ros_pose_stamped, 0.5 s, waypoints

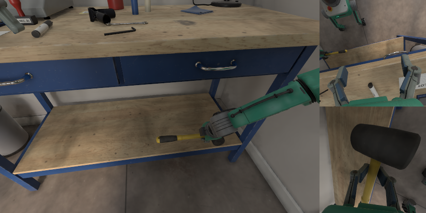R 531 -274 442, 46 0 -89, -89 1 -46, 20. L 465 293 938, 0 0 -100, 0 100 0, 116. Base. Head -7 41. Camera 126 -11 1015, 74 -9 -66, -12 -99 0
right_pose: {position: {x: 0.5310, y: -0.2743, z: 0.4419}, orientation: {x: -0.684, y: 0.690, z: -0.168, w: 0.166}}
right_gripper: {position: 0.0201}
left_pose: {position: {x: 0.4649, y: 0.2925, z: 0.9379}, orientation: {x: 0.000, y: -1.000, z: -0.001, w: 0.001}}
left_gripper: {position: 0.1160}
base: {forward: 0.0000, left: 0.0000, turn_left: 0.000}
head: {pan: -0.122, tilt: 0.720}

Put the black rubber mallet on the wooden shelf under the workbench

right_pose: {position: {x: 0.6497, y: -0.2758, z: 0.3198}, orientation: {x: -0.684, y: 0.689, z: -0.171, w: 0.165}}
right_gripper: {position: 0.0002}
left_pose: {position: {x: 0.4646, y: 0.2927, z: 0.9378}, orientation: {x: 0.000, y: -1.000, z: 0.000, w: 0.000}}
base: {forward: -0.0001, left: 0.0000, turn_left: 0.000}
